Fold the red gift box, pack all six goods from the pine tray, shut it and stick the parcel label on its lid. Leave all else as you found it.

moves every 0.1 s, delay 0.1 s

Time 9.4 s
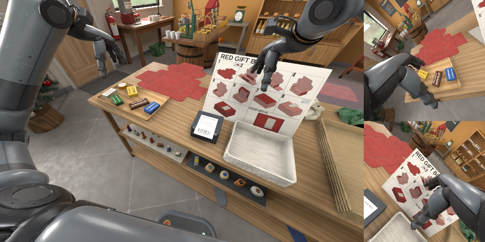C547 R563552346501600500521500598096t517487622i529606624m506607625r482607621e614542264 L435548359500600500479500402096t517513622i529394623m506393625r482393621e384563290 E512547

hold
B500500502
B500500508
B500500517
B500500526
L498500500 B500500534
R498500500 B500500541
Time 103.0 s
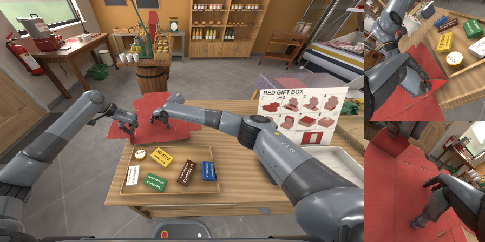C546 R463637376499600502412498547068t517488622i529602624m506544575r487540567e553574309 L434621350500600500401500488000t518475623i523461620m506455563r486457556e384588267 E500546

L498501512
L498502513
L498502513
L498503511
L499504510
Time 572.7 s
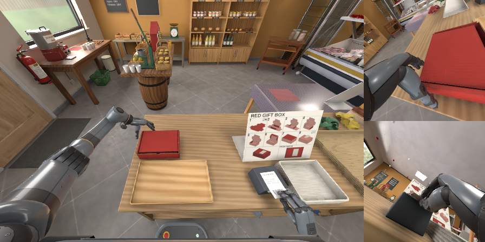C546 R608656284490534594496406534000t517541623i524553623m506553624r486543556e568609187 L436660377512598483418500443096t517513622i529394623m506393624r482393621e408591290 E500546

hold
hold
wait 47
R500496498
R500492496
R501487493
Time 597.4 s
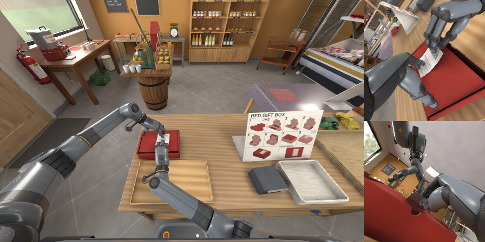C546 R467651348499547588499412547000t517541623i524553624m506552624r486543556e544626247 L453652367488599510401488498096t517513622i529394623m506393625r482393621e401589287 E500546

R500497501t500498500i500502500m500502500
R500497499t500498500i500503500m500503500
R500497496t500497500i500503500m500503500
R500497493t500494500i501506500m500507500r500498504
R500497490t500493499m500507500r500497506
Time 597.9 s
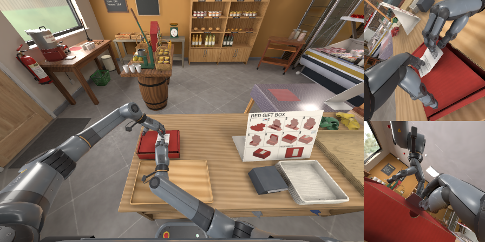C546 R468649347499547588499412547003t517536624i524556624m506555624r486543556e544626246 L453652367489599510401489498096t517513622i529394623m506393625r482393621e401589287 E500546

R500497487t500494500i500505501r500498507 Lm500501500
R500498485t500496500r500499506
R500497484r500500504
R501497482t499500500r500500503
R501497482
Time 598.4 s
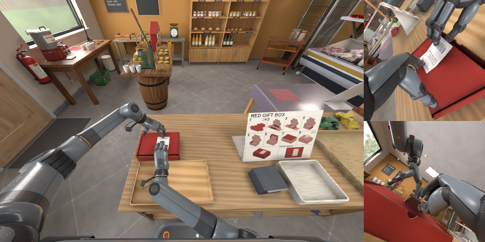C546 R468648341499547588499412547017t517528624i525562625m506562624r487540565e546627241 L453652367488599510401489498096t517513622i529394623m506392624r482393621e401589287 E500546

R502497484t500501500
R501497488t500502500 Lm500502501
R500498492
R500499496t500502500
R500500499
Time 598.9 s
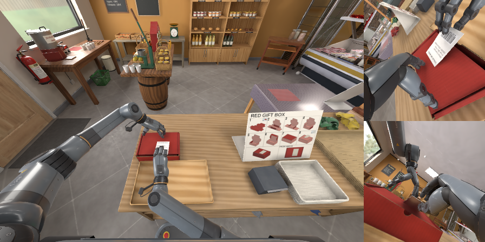C546 R468646333498547588499412547016t517530623i525562625m506562624r487540567e548627236 L453652367488599510401488498096t517513622i529394623m506392625r482393621e401589287 E500546

hold
Rt500501500
hold
hold
Lm500502500
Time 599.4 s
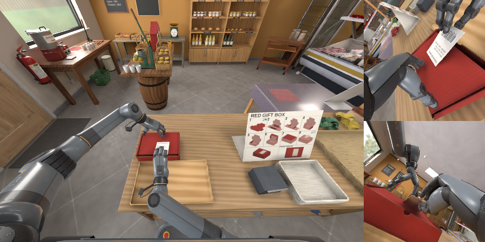C546 R468646332499547588499412547014t517531623i525562625m506562624r487540567e548627235 L453652367488599510401488498096t517513622i529394623m506392625r482393621e401589287 E500546

hold
hold
hold
Rt500499500 Lm500503501
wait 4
Rt501500500
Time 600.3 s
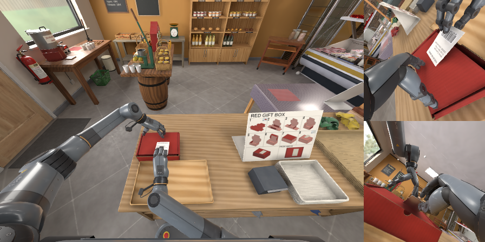C546 R468646332499547588499412547015t517531624i525562625m506562624r487540567e548627235 L453652367488599510401488498096t517513622i529394623m506393624r482393621e401589287 E500546

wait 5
Rt499500500
Lm500503501
hold
Rt500501500
hold
hold
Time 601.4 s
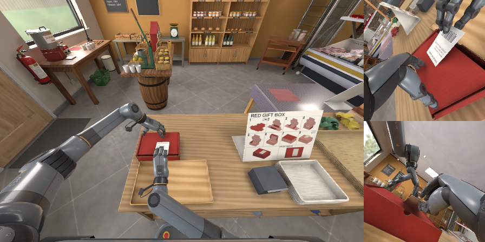C546 R468646332499547588499412547015t517531624i525562625m506562624r487540567e548627235 L453652367488599510401489498096t517513622i529394623m506393625r482393621e401589287 E500546

hold
hold
hold
Rt500499500
hold
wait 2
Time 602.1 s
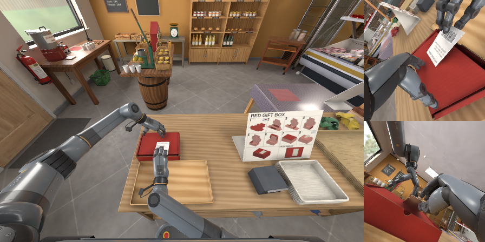C546 R468646332499547588499412547015t517531623i525562625m506562624r487540567e548627235 L453652367488599510401489498096t517513622i529394623m506393625r482393621e401589287 E500546

hold
hold
hold
Lm500503500
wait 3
Ri500497500m500498500 L499497500
Ri500495500m500496500 L499493500m500502501
Ri499495500m500496500 L500488500m500499500
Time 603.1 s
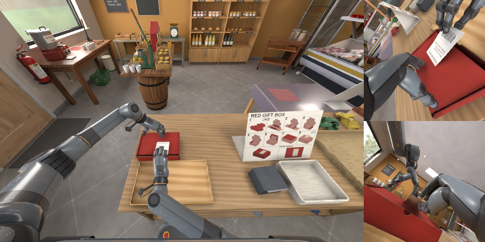C546 R468646332499547588499412547014t517531623i525561625m506561624r487540567e548627235 L452651367488599510401488498096t517513622i529394623m506395625r482393621e400589287 E500546

Ri499494500m500495500 L500485500m500498500
Ri499494500m500495500 L500484500501500501500
Ri499494500m500495500 L500484499
Rm500495500 L500485498501499500500m500499500
Rt500504499i500498498m500500499 L500487498502499500500
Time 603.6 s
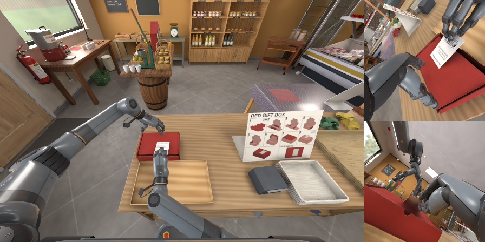C546 R468646332499547588499412547006t517531623i524553625m506554624r487540567e548627235 L452643366487599511401487498096t517513622i529394623m506394625r482393621e398586287 E500546

Rt501508498i500497498m500499498r500500498 L500490498
Rt501512497i500496498m500498498r500500497 L500493499
Rt501510497r500500497 L500496500
Rt501508498i500495499m500496499r500500497
Rt501508498i500494498r500500497
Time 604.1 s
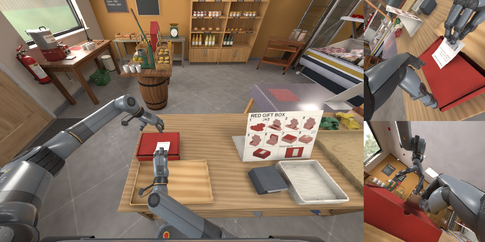C546 R468646332499547588499412547000t517537622i524550624m506552623r487540564e548627235 L452639366487598512401487497096t517513622i529394623m506393625r482393621e396584286 E500546

Rr500500497
Rt501510497i499493497r500500497
Rm500496499r500500497
hold
Rm500496498r500501498
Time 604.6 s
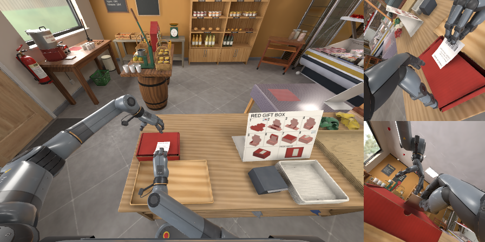C546 R468646332499547588499412547000t517537622i524549624m506551623r487540559e548627235 L452639366487598512401487497096t517513622i529394623m506393625r482393621e396584286 E500546

hold
Rr500501499
hold
Rr500501499
hold
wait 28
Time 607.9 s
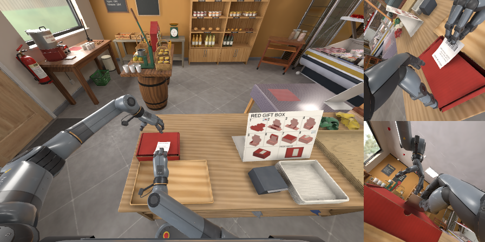C546 R468646332499547588499412547000t517537622i524549624m506550623r486542556e548627235 L452639366487598512401487497096t517513622i529394623m506393625r482393621e396584286 E500546

hold
R500497501
R500494503
R500491505e501500504
R499489506
R499489507500499500500
R498489508
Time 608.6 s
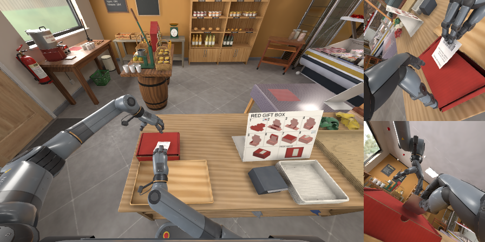C546 R468643334499547588499412547000t517537622i524549624m506550623r486542556e549627236 L452639366487598512401487497096t517513622i529394623m506393625r482393621e396584286 E500546

R499489508500499500500
R500489508
R500492510500499500500
R500493511500498500500
R500495512
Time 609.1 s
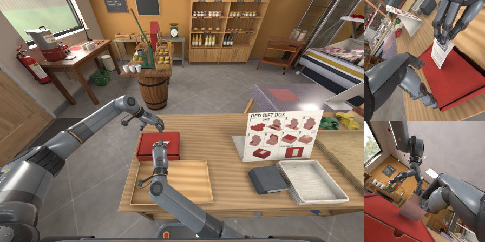C546 R467637339497547588498412547000t517537622i524549624m506550623r486542556e548627238 L452639366487598512401487497096t517513622i529394623m506393625r482393621e396584286 E500546

R500497512
R499499511
R500500510t502510497i499492497m500497499 L500500500
R500501508
R500501506
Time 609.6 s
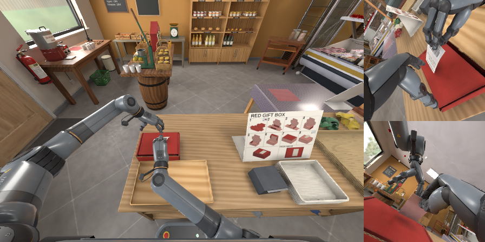C546 R467636346496547588498412547000t517537623i524549624m506550623r486542556e547627242 L452639366487598512401487497096t517513622i529394623m506393625r482393621e396584286 E500546

R500500504
hold
hold
hold
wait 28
R501501500500499501500 L500501499
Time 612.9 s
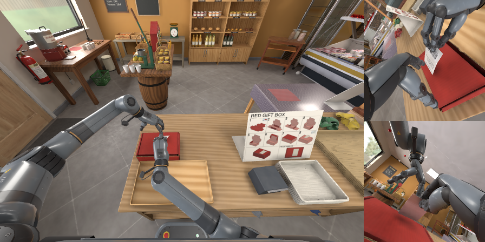C546 R467636347496547588498412547000t517537623i524548624m506550624r486542556e546627243 L452639366487598512401487497096t517513622i529394623m506393625r482393621e396584286 E500546

R501502501500499503500 L500503499
R500502502500500504500 L500504499
R500503502500501504500 L501505498
R500503502500500504500 L501506498
R500502502500500504500 L500506498
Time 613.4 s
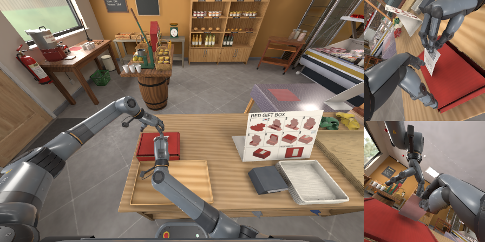C546 R467637348493546588503412547000t517537623i524548624m506550624r486542556e546626243 L452641365487598512401487497096t517513622i529394623m506393625r482393621e396584285 E500546

R500505500 L500505498
R500507497500500501500 L500504499
R500509495 L500505498
R501510494e503500501 L500505498
R500510493 L500505498
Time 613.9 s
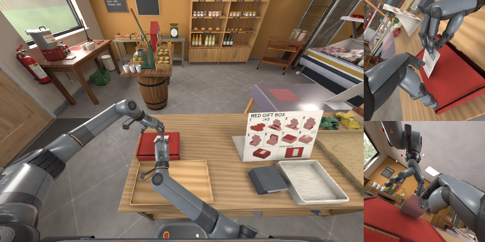C546 R467642347491546588506412547000t517537623i524548624m506550624r486542556e547626244 L452644364487598512401487497096t517513622i529394623m506393625r482393621e396586285 E500546

R500510494500500499500 L500504498
R500511495 L500504498
R500512496500500498500 L500504498
R500510496 L501505498
R500509496 L501505498
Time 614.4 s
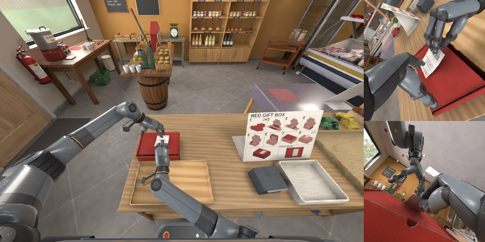C546 R467647344492546588504412546000t517537623i524548624m506550624r486542556e547626243 L452646363487598512401487497096t517513622i529394623m506393625r482393621e396587284 E500546

R501508496499500499500 L500504499
R501506497 L500502499
L500501499
R500501500
hold
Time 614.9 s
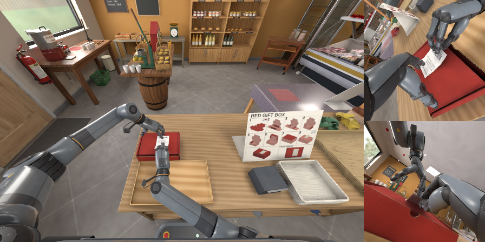C546 R467650343493547588503412547000t517537623i524548624m506550624r486542556e546627243 L452648363487598512401487497096t517513622i529394623m506393625r482393621e396587283 E500546

hold
hold
hold
hold
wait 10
L500502499
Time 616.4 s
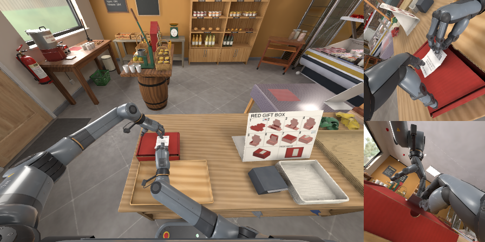C546 R467650343493547588503412547000t517537623i524548624m506550624r486542556e546627243 L452648363487598512401487497096t517513622i529394623m506393625r482393621e396587283 E500546

L501504499
L501504499
L500504499
L500505499
L500504499
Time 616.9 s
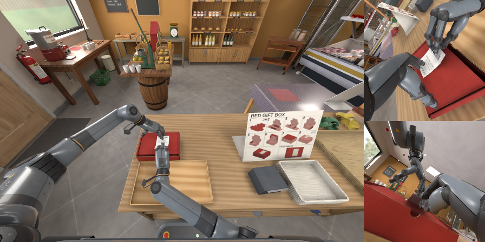C546 R467650343493547588503412547000t517537623i524548624m506550624r486542556e546627243 L452650362487598512401487497096t517513622i529394623m506393625r482393621e396588283 E500546

L500502499
hold
hold
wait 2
L500500501
L501499501
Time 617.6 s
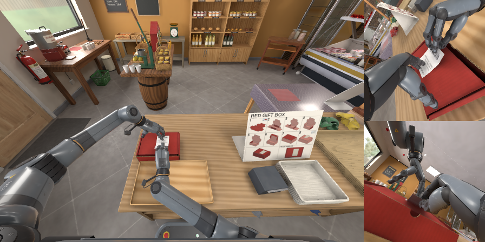C546 R467650343493547588503412547000t517537623i524548624m506550624r486542556e546627243 L452651362487598512401487497096t517513622i529394623m506393625r482393621e396588283 E500546

hold
L500500500
hold
hold
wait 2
L500503500
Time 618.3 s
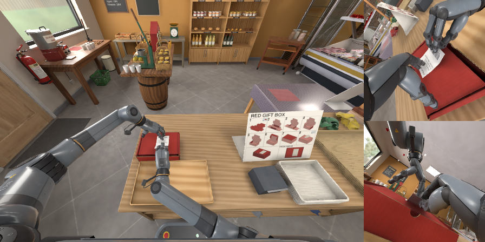C546 R467650343493547588503412547000t517537623i524548624m506550624r486542556e546627243 L452651362487598512401487497096t517513622i529394623m506393625r482393621e396588283 E500546

L500505500
L500507500
L500507500
L500507500
L499507500
